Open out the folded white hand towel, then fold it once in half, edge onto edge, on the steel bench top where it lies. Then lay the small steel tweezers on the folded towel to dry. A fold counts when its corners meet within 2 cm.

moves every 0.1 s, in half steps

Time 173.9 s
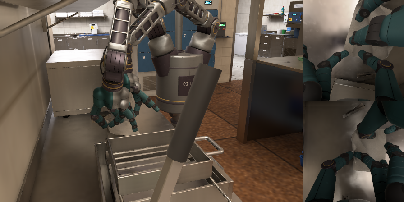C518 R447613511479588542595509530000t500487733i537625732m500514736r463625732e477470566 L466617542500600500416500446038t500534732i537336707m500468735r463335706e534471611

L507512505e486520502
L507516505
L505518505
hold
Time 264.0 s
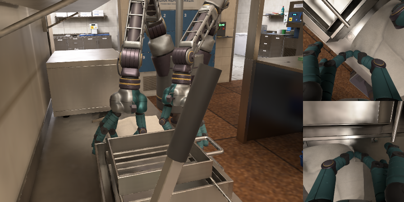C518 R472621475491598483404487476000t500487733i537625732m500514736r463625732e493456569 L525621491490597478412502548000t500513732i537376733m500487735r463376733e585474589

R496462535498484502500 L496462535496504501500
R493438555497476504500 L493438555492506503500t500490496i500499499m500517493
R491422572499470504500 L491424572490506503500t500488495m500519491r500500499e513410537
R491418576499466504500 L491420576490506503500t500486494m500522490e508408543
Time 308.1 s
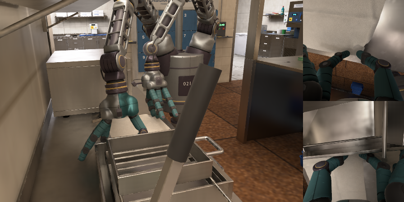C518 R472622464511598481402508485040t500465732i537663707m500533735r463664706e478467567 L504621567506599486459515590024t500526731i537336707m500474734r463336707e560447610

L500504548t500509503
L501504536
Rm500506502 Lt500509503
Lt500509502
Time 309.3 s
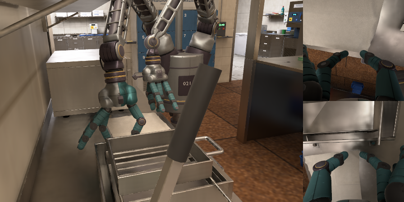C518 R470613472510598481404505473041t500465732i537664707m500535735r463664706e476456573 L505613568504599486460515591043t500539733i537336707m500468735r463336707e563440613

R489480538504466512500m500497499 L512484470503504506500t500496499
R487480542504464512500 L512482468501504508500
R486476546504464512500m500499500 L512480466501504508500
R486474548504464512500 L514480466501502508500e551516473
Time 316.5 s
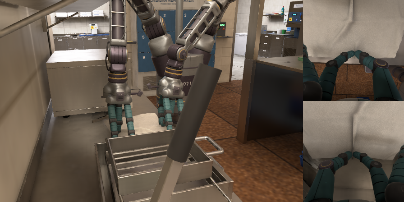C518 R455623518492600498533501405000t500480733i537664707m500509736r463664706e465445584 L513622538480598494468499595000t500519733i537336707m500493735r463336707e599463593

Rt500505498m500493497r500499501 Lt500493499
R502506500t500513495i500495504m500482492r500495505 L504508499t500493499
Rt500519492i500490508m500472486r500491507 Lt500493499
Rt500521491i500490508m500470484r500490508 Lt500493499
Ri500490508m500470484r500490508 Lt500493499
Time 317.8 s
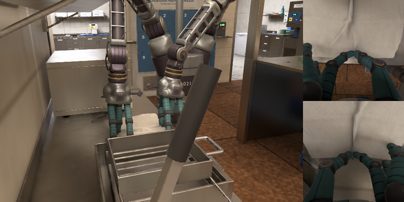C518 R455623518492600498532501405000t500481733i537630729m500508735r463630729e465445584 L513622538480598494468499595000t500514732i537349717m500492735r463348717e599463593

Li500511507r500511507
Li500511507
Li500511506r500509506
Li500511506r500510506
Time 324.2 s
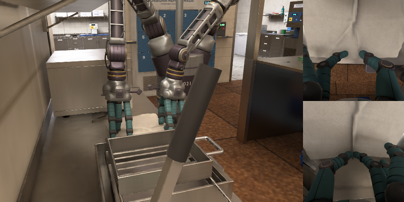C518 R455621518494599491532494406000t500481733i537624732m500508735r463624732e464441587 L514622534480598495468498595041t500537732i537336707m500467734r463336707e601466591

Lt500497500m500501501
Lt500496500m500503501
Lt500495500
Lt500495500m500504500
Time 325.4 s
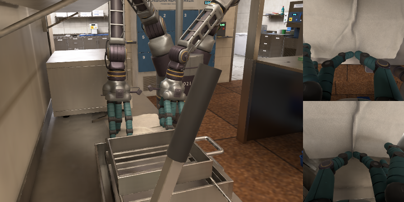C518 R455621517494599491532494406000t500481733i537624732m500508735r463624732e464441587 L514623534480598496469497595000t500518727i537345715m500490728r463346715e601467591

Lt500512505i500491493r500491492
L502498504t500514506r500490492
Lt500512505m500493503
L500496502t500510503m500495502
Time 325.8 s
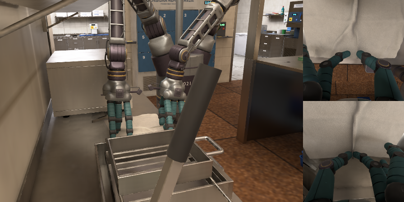C518 R455621518494599491532494406000t500481733i537624732m500508735r463624732e464441587 L514622534479598496469497595023t500527732i537336707m500476734r463335706e602467591

L500498502t500510503m500496502
Lm500497501
hold
Lt500503501
Lt500502501m500498501
Lt500501501
Lt500501500
L502498504500500500500t500500499
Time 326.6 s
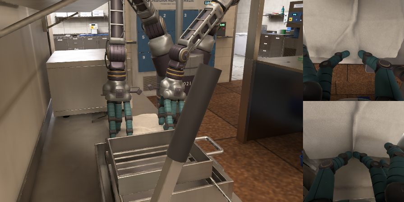C518 R455621517494599491532494406000t500481733i537624732m500508735r463624732e464441587 L514622534480598496469497595031t500532733i537336707m500473735r463336706e602467591

L502492504502500502500
L505490505t500504499m500492500
Lt500508499m500488499
Lt500509499
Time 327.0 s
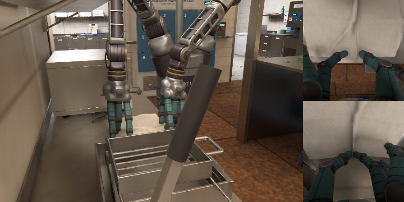C518 R455621517494599491532494406000t500481733i537624732m500508735r463624732e464441587 L515621534479598497469496595044t500537732i537336707m500465735r463336706e603467591

Lt500506500
Lm500498500
hold
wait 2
L501504504
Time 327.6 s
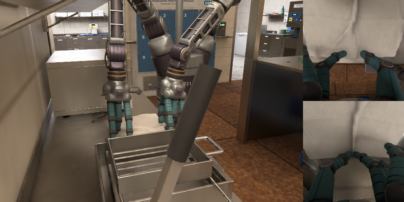C518 R455621517494599491532494406000t500481733i537624732m500508735r463624732e464441587 L515621534479598497469496595052t500541732i537336707m500461734r463336706e603467591

L501516504
L502520502
hold
hold
Lm500497503
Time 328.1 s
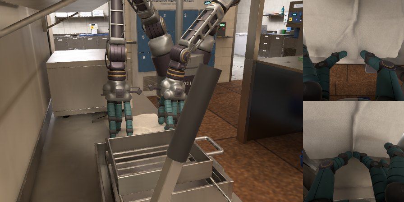C518 R455621518494599491532494406000t500481733i537624732m500508735r463624732e464441587 L515622534479598496468497595050t500541732i537336707m500463733r463336707e602467591

hold
Lt500498500
Lt500495500m500502502
hold
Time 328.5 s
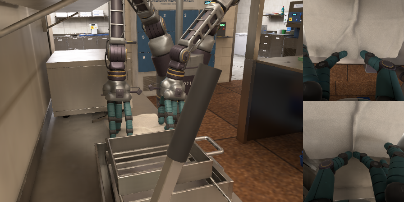C518 R455621518494599491532494406000t500481733i537624732m500508735r463624732e464441587 L515622533479598496468497595047t500540732i537336707m500464733r463336707e602467591

L501514508t500495500m500502501
Lt500495500m500503501
Lt500495500
Lt500495500
Lt500495500m500503501
Lt500494500
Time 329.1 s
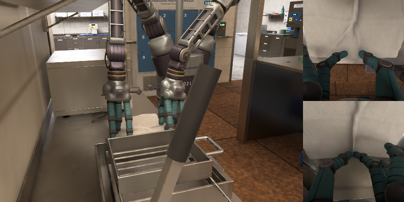C518 R455621518494599491532494406000t500481733i537624732m500508735r463624732e464441587 L514622533479598496468497595041t500534732i537336707m500466734r463336707e602467591

Lm500503501
Lt500494500
Lt500494500m500503501
Lt500494500m500503501
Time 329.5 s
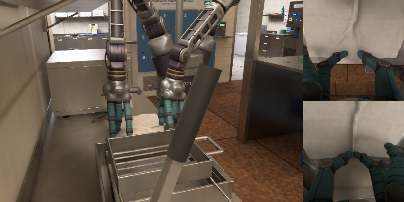C518 R455621518494599491532494406000t500481733i537624732m500508735r463624732e464441587 L514622534479598496468497595035t500530732i537336707m500467734r463336707e602467591

Lt500494500m500498501
Lt500494500
Lt500494500
Lt500494500
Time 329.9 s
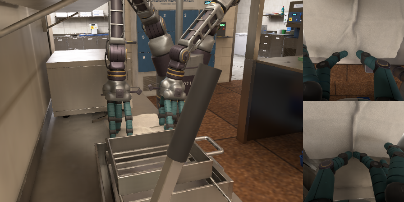C518 R455621518494599491532494406000t500481733i537624732m500508735r463624732e464441587 L514622534479598497469496595031t500525732i537336707m500465734r463336707e602467591

Lt500494500m500499501
Lt500493500
Lt500493499
Lt500493499
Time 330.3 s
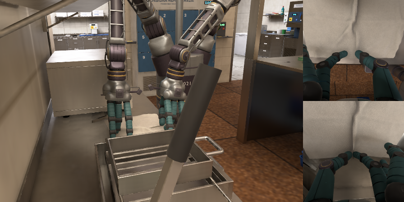C518 R455621518494599491532494406000t500481733i537624732m500508735r463624732e464441587 L514622534479598497469496595026t500520732i537336707m500465734r463336707e602468591

Lt500493499
hold
Lt500495500m500498501
Lt500495500
hold
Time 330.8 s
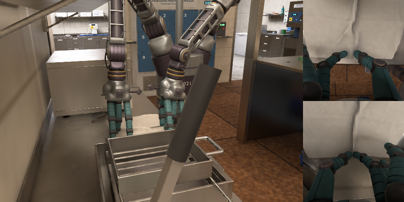C518 R455621518494599491532494406000t500481733i537624732m500508735r463624732e464441587 L514622534479598497469496595021t500514732i537336707m500465734r463336707e602467591

Lt500495500
Lt500495500
Lt500498500
Lt500495498i500502501m500508499r500502502
Lt500489494i500506505m500519495r500507506
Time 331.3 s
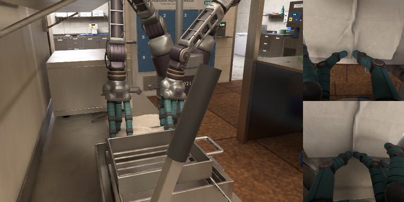C518 R455621518494599491532494406000t500481733i537624732m500508735r463624732e464441587 L514622534479598497468496595014t500509731i537338708m500467733r463336707e602468591

Lt500483491i500510508m500527491r500512510
Lt500485493i500510508m500522492r500511509
Lt500488495i500510508m500517494r500510508
Li500510507r500510507
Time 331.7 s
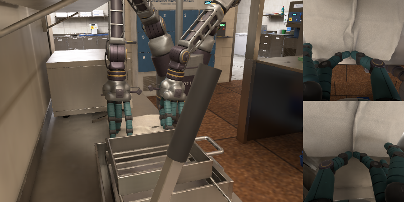C518 R455621518494599491532494406000t500481733i537624732m500508735r463624732e464441587 L514623534479598497469496595000t500504728i537349717m500477731r463350718e602468590

Li500511507r500511507
Lt500488495i500511507r500508506
Li500511507r500510506
Lt500487495i500511506
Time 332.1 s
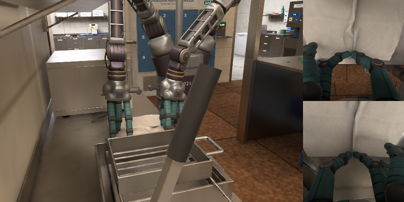C518 R455621518494599491532494406000t500481733i537624732m500508735r463624732e464441587 L514623534479598497469496595000t500504728i537363726m500477731r463358724e602468590

Li500511506r500505503
Li500508504m500518494r500507504
R504490498 L504498501i500508503r500507504
R505480493 L504484499t500487494
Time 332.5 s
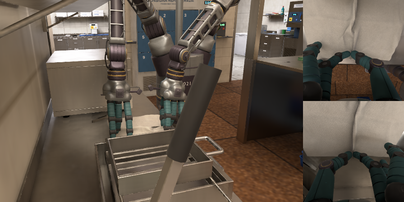C518 R456620517494599491532494406000t500481733i537624732m500508735r463624732e464441587 L514622534479598497469497595000t500503729i537374732m500476731r463362726e602467591

R507472489 L504470499i500503501m500519493r500506503
R507468489 L504460498m500520493r500505502
R510464483500502502500 L505454491496502501500t500490496i500501501m500514496r500505502
R513456474501506504500 L506452485490504501500r500505502
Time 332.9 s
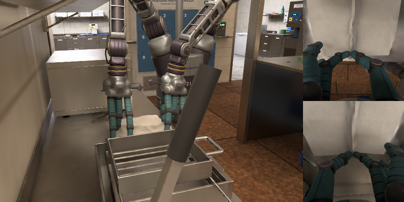C518 R457614513493599491531494405000t500481733i537624732m500508735r463624732e465438589 L515614532479598495470499595000t500503730i537376732m500476732r463370730e603463592

R514452468501506506500 L506450481488504502500t500493497i500502501m500509497r500506503e510472513
R514454470501506506500 L508452481488502502500i500501500m500510497r500506502e507476511
R510470481 L506466487r500505502e503488506
R503486494 Lt500496498m500506498e500502500
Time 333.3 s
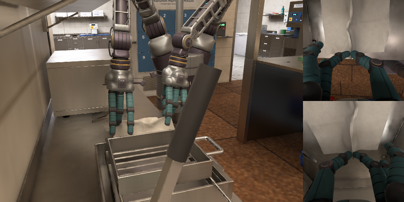C518 R459607508490599492528496404000t500481733i537624732m500508735r463624732e469436589 L516607528478597489471505596000t500503730i537378733m500476732r463376732e605456596

Lt500495498i500499500m500509498
L498498502t500496498m500506498
L500496502498500500500r500499500
Lm500507498
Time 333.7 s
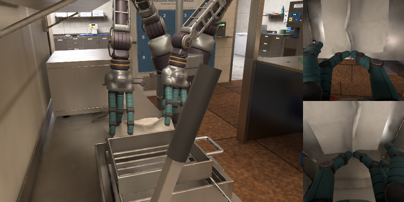C518 R459607508490599492528495404000t500481733i537624732m500508735r463624732e469436589 L516607528478597488471505596000t500503730i537376733m500476732r463376733e605456596

L502496504
hold
R502496502
R504490498 L504492498
R508472481 L508474481
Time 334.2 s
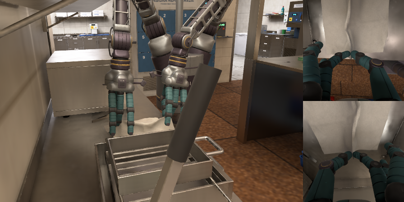C518 R459607507490599492528495404000t500481733i537624732m500508735r463624732e470436589 L516607528478597488471505596000t500504730i537377733m500476732r463376733e605456596

R513454462 L514454464i500499500
R517440447 L518442451
R517438445 L521440445e517518492
R517436443 L521438443t500494497m500510497r500500499e515520490
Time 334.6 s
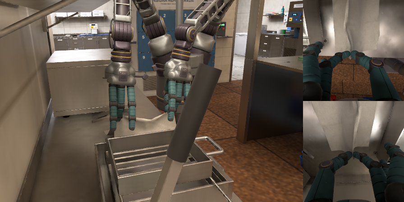C518 R462596497490599492528495404000t500481733i537624732m500508735r463624732e471435589 L519596518478597488471505596000t500504730i537375733m500476732r463376733e609456596

R515436444 L519438445t500492496m500513496e507518491
R515436446 L518438449t500490495m500516494e501514492
R514440454 L517442456t500488494m500518493e497514492
R512446464 L512448464t500486493m500521492e493510495
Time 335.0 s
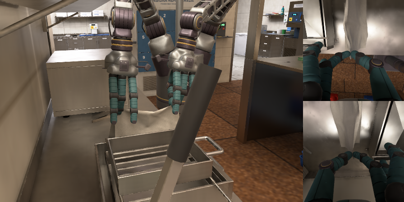C518 R465584485490599493528496404000t500481733i537624732m500508735r463624732e473436587 L523584507478597489471505596000t500503730i537375733m500476732r463376732e611457596

R511452474 L509456475e491508495
R508454481 L506456481e491506495
R506454483 L508454485498500498500t500489495i500501500m500517494r500501501e492504497
R506454487 L508454485t500494497i500503501m500509497r500502501
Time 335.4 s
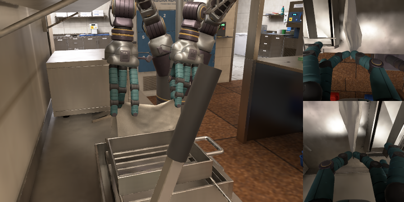C518 R466574480490599492528496404000t500481733i537624732m500508735r463624732e474436587 L524575501478597488471505596000t500503730i537376733m500476732r463376732e610457596

R506460487 L506460487t500496498i500502500m500507498
R503474494 L503474494t500495497m500509497r500501500
R502490500 Lt500495498i500499499m500507498r500499500
Lm500509497
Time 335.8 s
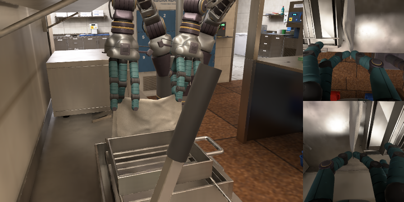C518 R467569478490599492528495404000t500481733i537624732m500508735r463624732e475435587 L525570499478597488471505596000t500504730i537378733m500476732r463377733e610456596

Lm500507498
Li500499500
Lt500496498
L504496503
